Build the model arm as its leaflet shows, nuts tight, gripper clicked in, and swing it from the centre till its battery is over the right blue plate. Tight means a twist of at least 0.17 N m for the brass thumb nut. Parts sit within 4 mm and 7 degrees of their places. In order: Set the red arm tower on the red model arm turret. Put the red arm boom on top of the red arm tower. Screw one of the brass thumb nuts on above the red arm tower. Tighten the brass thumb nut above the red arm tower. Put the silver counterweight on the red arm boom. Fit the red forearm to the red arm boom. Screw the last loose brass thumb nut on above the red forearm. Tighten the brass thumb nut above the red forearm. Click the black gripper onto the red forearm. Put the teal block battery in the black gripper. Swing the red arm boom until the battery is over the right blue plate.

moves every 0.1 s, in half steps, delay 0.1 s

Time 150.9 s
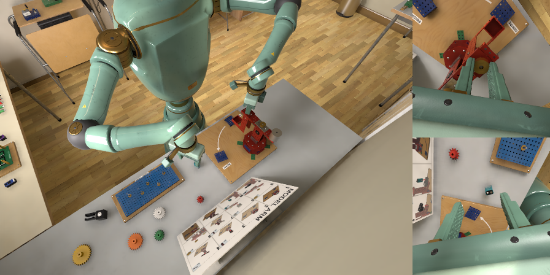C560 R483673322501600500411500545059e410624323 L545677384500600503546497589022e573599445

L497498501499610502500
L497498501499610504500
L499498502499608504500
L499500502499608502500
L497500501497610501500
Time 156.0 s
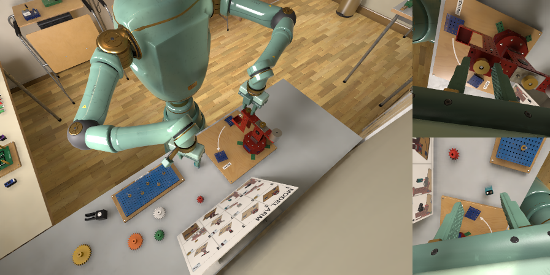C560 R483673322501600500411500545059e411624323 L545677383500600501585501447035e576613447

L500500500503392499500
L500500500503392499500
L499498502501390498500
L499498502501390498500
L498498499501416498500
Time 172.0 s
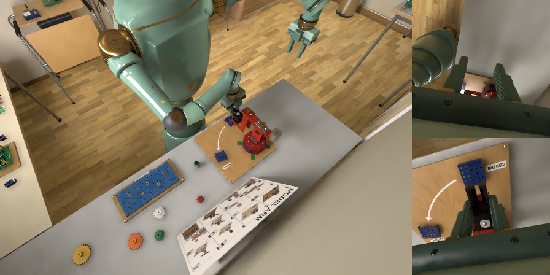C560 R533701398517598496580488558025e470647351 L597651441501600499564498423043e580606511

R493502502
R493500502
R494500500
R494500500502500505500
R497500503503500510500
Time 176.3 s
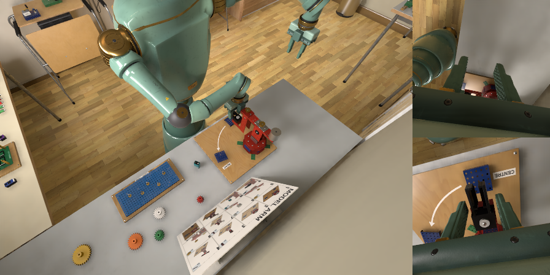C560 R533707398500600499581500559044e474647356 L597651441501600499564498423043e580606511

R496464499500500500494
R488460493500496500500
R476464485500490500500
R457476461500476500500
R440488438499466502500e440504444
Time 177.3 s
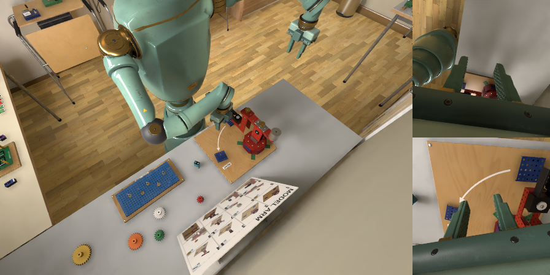C560 R513700375501600499559500581038e452645336 L597651441501600499564498423043e580606511

R434530406500484500500
R434526408498486499500
R436522408498486499500
R444520415499488502500
R453518430499492502500
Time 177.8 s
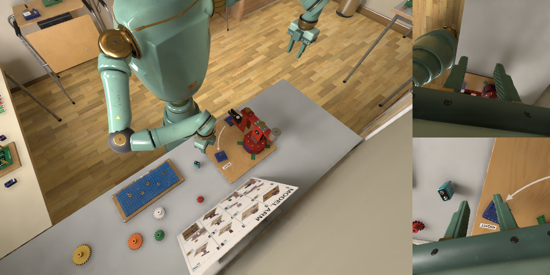C560 R495708349501600499545500589038e425646330 L597651441501600499564498423043e580606511

R465510449500494500500
R476504468
R487502483
hold
hold
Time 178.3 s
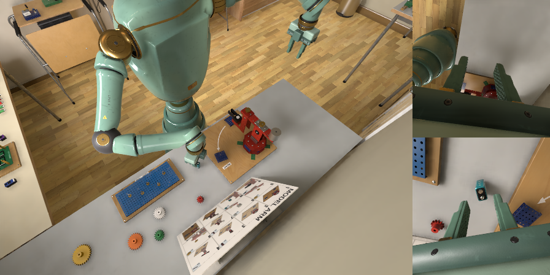C560 R487710337500600500541500591038e416644329 L597651441501600499564498423043e580606511

hold
hold
R499506502
R499514504
R498528506500498500500
R498540506
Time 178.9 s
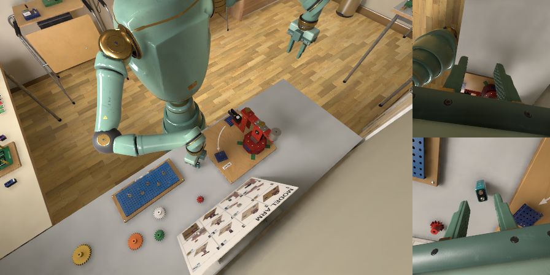C560 R487712337500600500541500591038e416645329 L597651441501600499564498423043e580606511

R498542506
R497536503
R497524501498500499500
R498512499
hold
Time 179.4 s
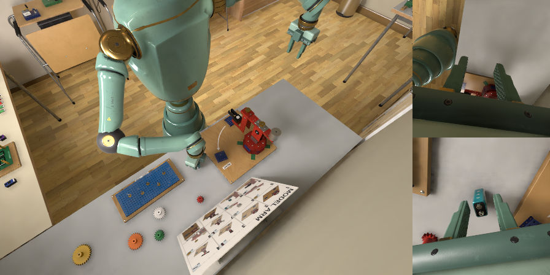C560 R487722338500600499540501592038e416650332 L597651441501600499564498423043e580606511

hold
R500500500500500500461
hold
hold
R499498502
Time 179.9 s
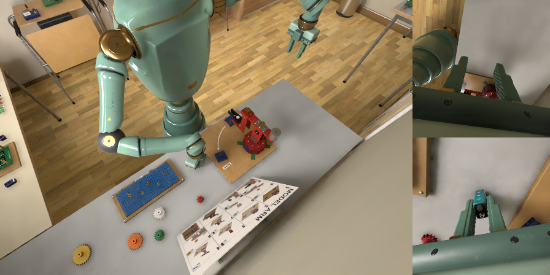C560 R487722338500600499540501591016e416650332 L597651441501600499564498423043e580606511

hold
hold
hold
R500488500
R500474500
R500458500
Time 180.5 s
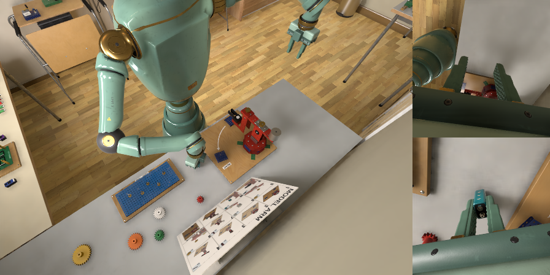C560 R487721338500600499540501592016e416649332 L597651441501600499564498423043e580606511

R499446497
R501452498
R500468500
R500484500
hold
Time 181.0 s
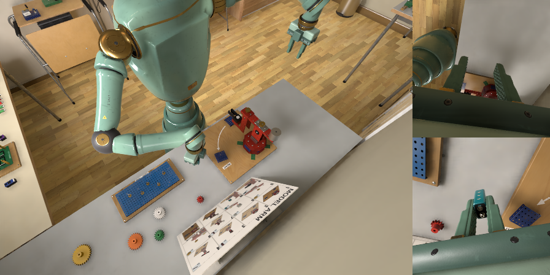C560 R487710338500600499540501591016e415644329 L597651441501600499564498423043e580606511

hold
hold
R509494516500504500500
R521490535500508500500
R536482560500516500500
R547476581500522500500
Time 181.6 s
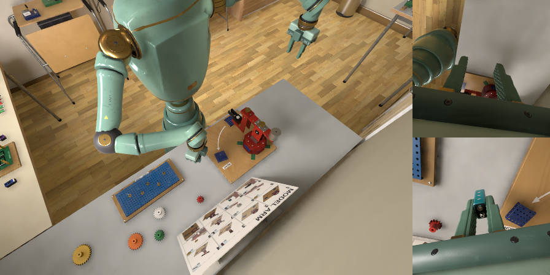C560 R489709341500600499543501590016e418644329 L597651441501600499564498423043e580606511

R555474595500524500500
R556474603502524501500
R557472602502524501500e592504521
R557470600500526500500
R559470600501526498500
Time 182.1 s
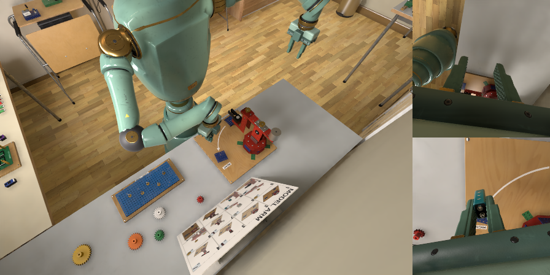C560 R505701369500600499564501577016e445645334 L597651441501600499564499423043e580606511

R558472598501526498500
R551476587500524500500
R543480569502518501500e568492542
R530486547503512499500
R516492527501508498500
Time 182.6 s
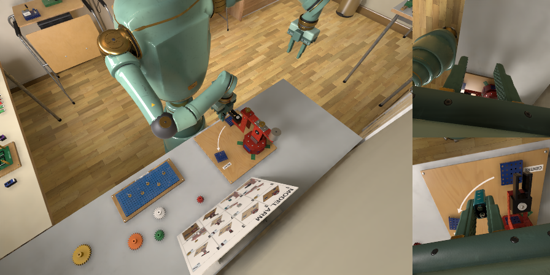C560 R519695392499600499578501562016e466641344 L598651442501600499564498423043e580606511

R508496514501504498500
R504498508501502498500
R502498505
hold
hold
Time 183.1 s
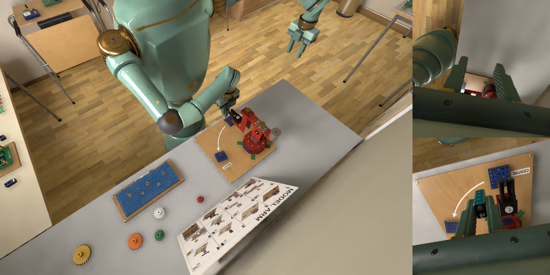C560 R521694395500600499580500560016e468641345 L597651441501600499564498423043e580606511

R500500500
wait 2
R507498505505502498500
R516498510512502496500
R526500516519500494500
R532500522524498492500
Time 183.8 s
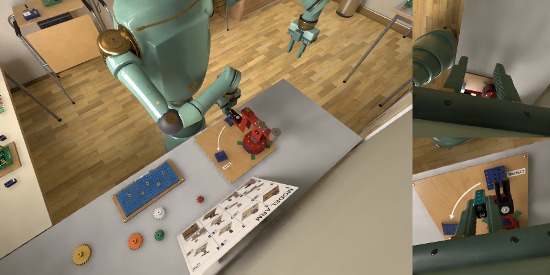C560 R523694396502600504581496559016e468642345 L597651441501600499564498423043e580606511

R530502522523500489500
R525504518520500492500
R515508512512500496500
R507510505505500498500
R500508500
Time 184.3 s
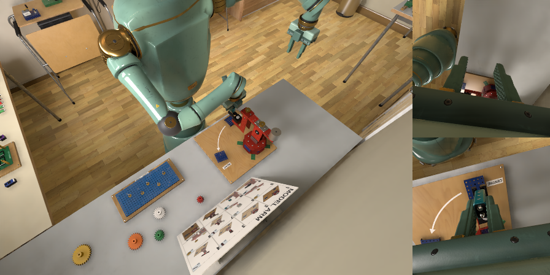C560 R530695400507597522580481557016e466649348 L597651441501600499564498423043e580606511

R498504499
R497502497
R498502495498500499500
R499502497490500503500
R500502500485502505500
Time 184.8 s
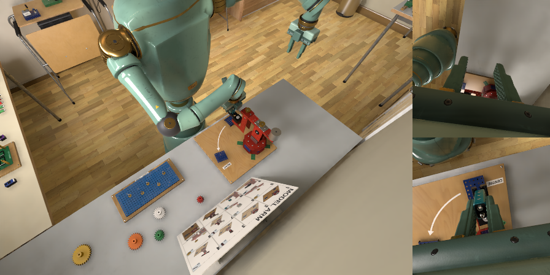C560 R530697400508597521580481557016e466649349 L597651441501600499564498423043e580606511

R501502503481502506500
R501502503478502507500
R503504503478502507500
R503506503481500506500
R501506503488500504500e517498519
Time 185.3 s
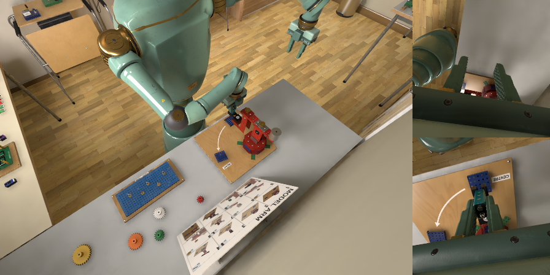C560 R530698401502600505581496558016e473645352 L597651441501600499564498423043e580606511

R501506503
hold
R500502500498500499500
hold
R500500500500500500500
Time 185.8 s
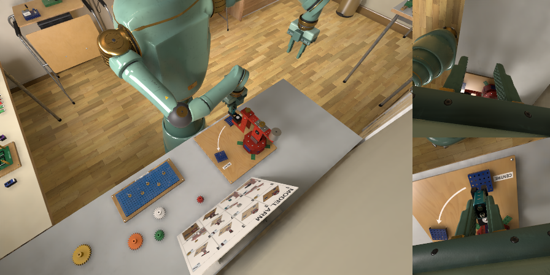C560 R531700401500600499581501558016e475645355 L597651441501600499564498423043e580606511

hold
R500502500
R500504500
R502504501
R502504501
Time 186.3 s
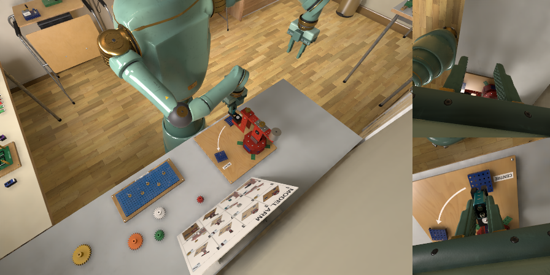C560 R531700401500600499581501558016e475645355 L597651441501600499564498423043e580606511

hold
R500502500500500500520
hold
hold
hold
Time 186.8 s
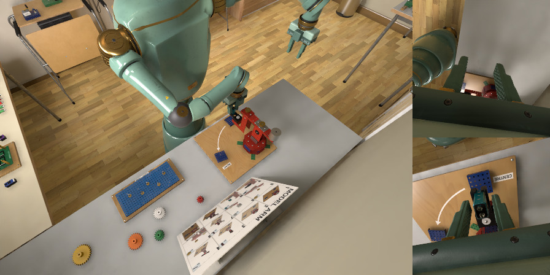C560 R531701401500600499581501558036e475645355 L597651441501600499564498423043e580606511

hold
R498498499
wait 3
R500480500
R501458498500500500518
R502446494
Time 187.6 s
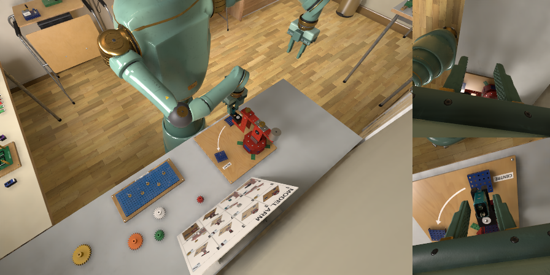C560 R531699401500600499581501558036e475644355 L597651441501600499564498423043e580606511

R507440488
R522428470
R536420449e512446485
R551422431e512450491
R558432423e513458500
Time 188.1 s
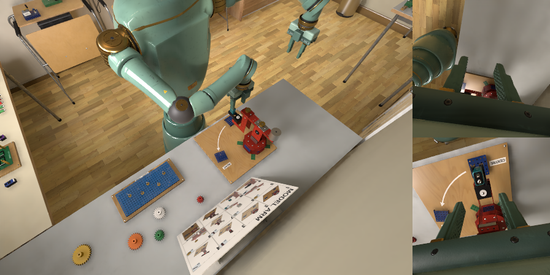C560 R536681394500600499581501558054e478632351 L597651441501600499564498423043e580606511

R557454425
R552478434
R538492448
R526496465
R513498481
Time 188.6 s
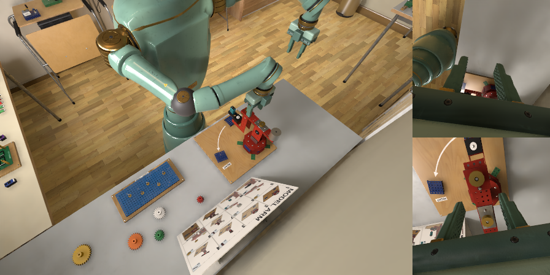C560 R550671376499600500581501558054e482624353 L598651441501600499564498423043e580606511

hold
hold
hold
R500506500
R500514500
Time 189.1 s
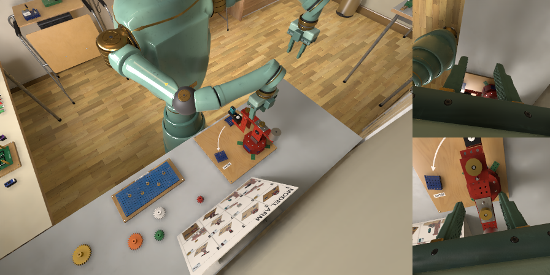C560 R552671373500600499581501558054e483624354 L597651441501600499564498423043e580606511

R499526502
R497534501
R497536501
R498534499
R500524500
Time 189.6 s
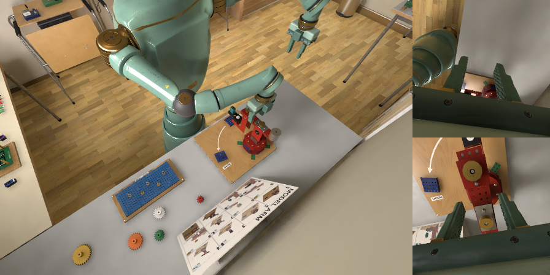C560 R551678373500600499581501558054e482628354 L597651441501600499564498423043e580606511

R500514500
hold
hold
R499498502501500498460
R500500500501500498460
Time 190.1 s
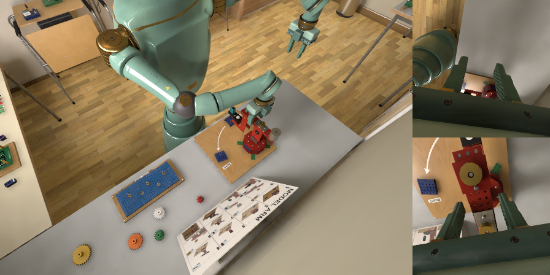C560 R552682373500600499581501558054e482631355 L597651441501600499564498423043e580606511

R498500499500500500460
R498500499500500500490
R500500500500500500490
R500500500500500500490
hold
hold
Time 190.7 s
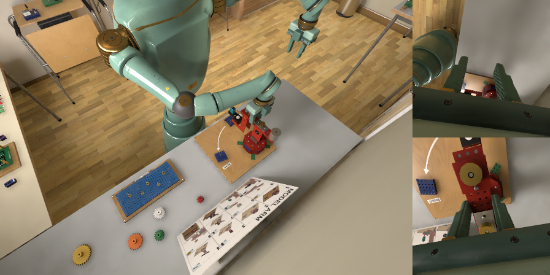C560 R552682373500600499581500558033e481631355 L597651441501600499564498423043e580606511

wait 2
R496500499500494500500
R495498496500486500500
R493498495500480500500
R494500493498476499500
R495498492498472499500
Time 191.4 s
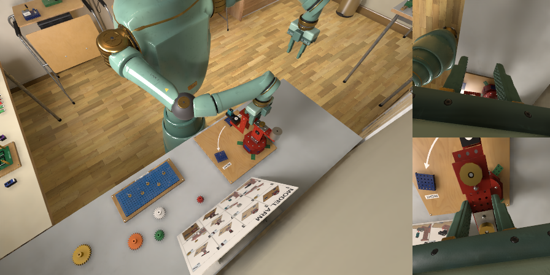C560 R551682373501600500574500567033e481631354 L597651441501600499564498423043e580606511

R493498491500468500500
R493498489498464499500
R494500487498462499500
R495500485498460499500e492514497
R495500485498460499500
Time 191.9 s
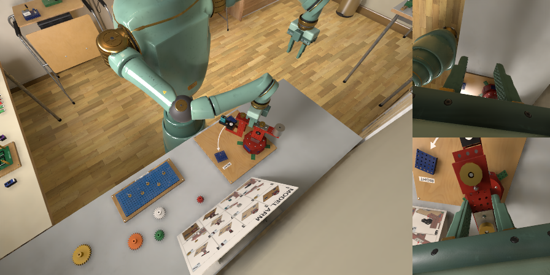C560 R549682370501600500544500590033e478634352 L597651441501600499564498423043e580606511

R495500483498458499500
R497500484498458499500
R497500484498458499500
R500500483498458499500
R502500484498460499500
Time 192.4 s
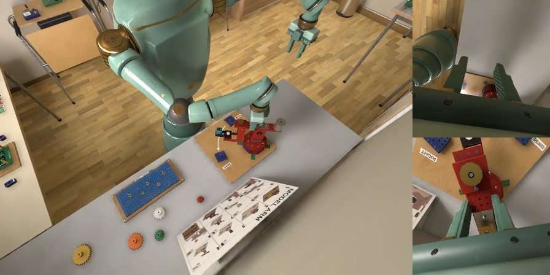C560 R548682366501600500509500600033e477635351 L597651441501600499564498423043e580606511

R501500485498462499500
R503500486498464499500
R502500488498468499500
R504500489498472499500
R503500491498476499500
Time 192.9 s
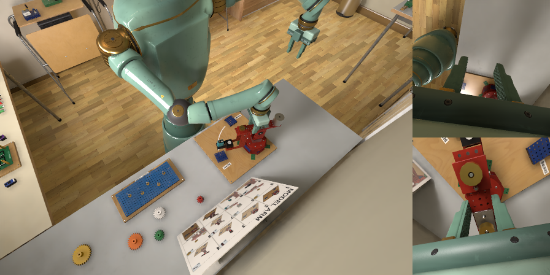C560 R548682363501600500474500597033e477636351 L597651441501600499564498423043e580606511

R505500493498480499500
R505500493498484499500
hold
hold
R502500501498502499500
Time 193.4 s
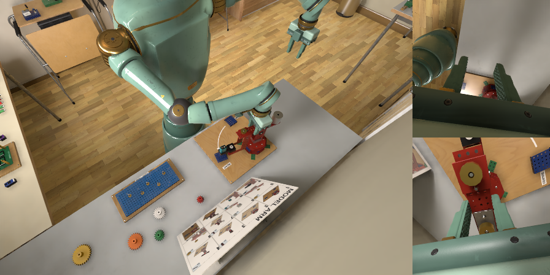C560 R548682361501600500460500592033e477636352 L597651441501600499564498423043e580606511

R502500501498504499500
R502500501498506499500
R500500500498506499500
R500500500
hold
hold
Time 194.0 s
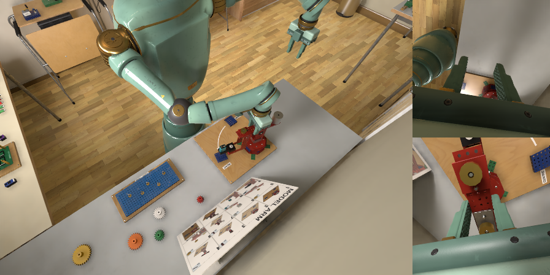C560 R548682362501600500463500593033e477636352 L597651441501600499564498423043e580606511

R502500501498504499523
hold
hold
hold
R497488501500500500500
R498472499
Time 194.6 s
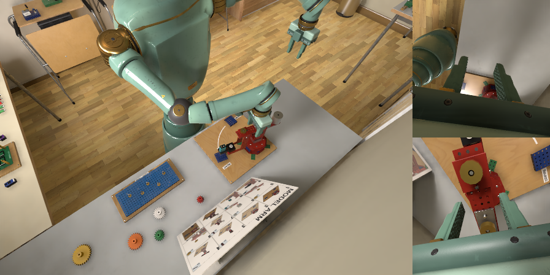C560 R549682362501600499464501593056e477636352 L598651441501600499564499423043e580606511

R496458499
R492454499
R474460501
R446472502
R419478500e440502444
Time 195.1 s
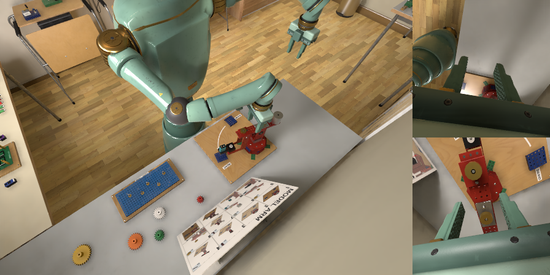C560 R546672362501600499464501593056e476631348 L598651441501600499564498423043e580606511

R398476499
R393476501
R401478502
R420484503
R445490504
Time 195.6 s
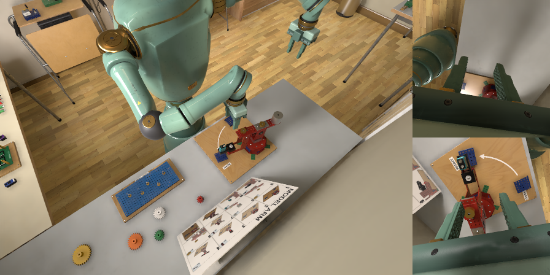C560 R521666362502600499464502593056e457628332 L597651441501600499564498423043e580606511

R468494501
R487498502
hold
hold
hold
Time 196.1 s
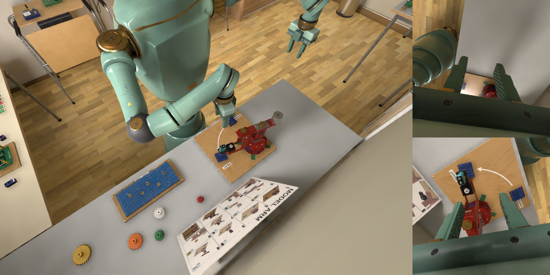C560 R514664362501600499464501593056e451626329 L597651441501600499564499423043e580606511

hold
hold
hold
hold
hold
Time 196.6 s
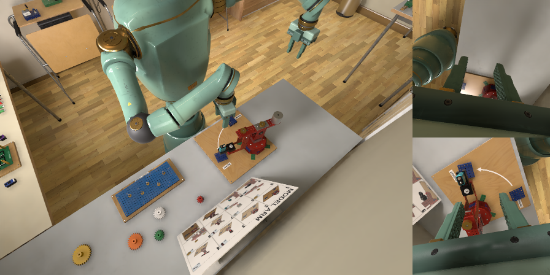C560 R514664362501600499464501593056e451626329 L597651441501600499564498423043e580606511

hold
hold
hold
hold
hold
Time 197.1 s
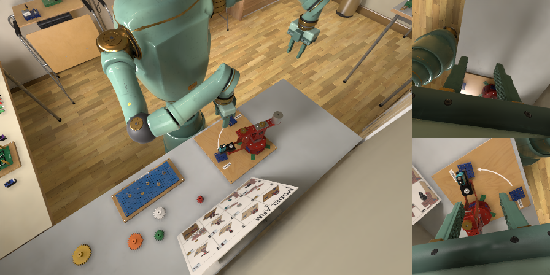C560 R514664362501600499464501593056e451626329 L597651441501600499564498423043e580606511

done
